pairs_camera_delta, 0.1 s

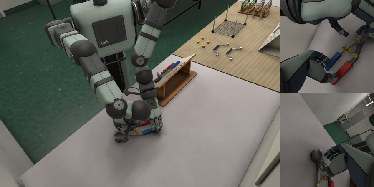R -65 149 772, 11 70 71, -77 -39 50, 35, tips 12 15 104, 17 63 105, 3 64 105, -10 64 102. L 50 124 801, 11 71 70, -28 -65 71, 41, tips 14 -11 105, 18 -65 105, 3 -65 105, -10 -65 102. Base. Camera 675, -11 -71 -69

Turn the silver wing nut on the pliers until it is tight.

R: position x=+0 y=+0 z=+0 rotation rx=-0.1 ry=+0.0 rz=+0.0 grip=-1 thumb thumb_x=+0 thumb_y=+0 thumb_z=+0 index index_x=+0 index_y=+1 index_z=+0 middle middle_x=+0 middle_y=+0 middle_z=+0 ring ring_x=+0 ring_y=+0 ring_z=+0 | L: position x=+0 y=-3 z=-1 rotation rx=+0.6 ry=+1.9 rz=+1.7 grip=-2 thumb thumb_x=-1 thumb_y=-1 thumb_z=+0 index index_x=+0 index_y=+3 index_z=+0 middle middle_x=+0 middle_y=+1 middle_z=+0 ring ring_x=+0 ring_y=+2 ring_z=+0 | base forward=+0 left=+0 turn_left=+0.0
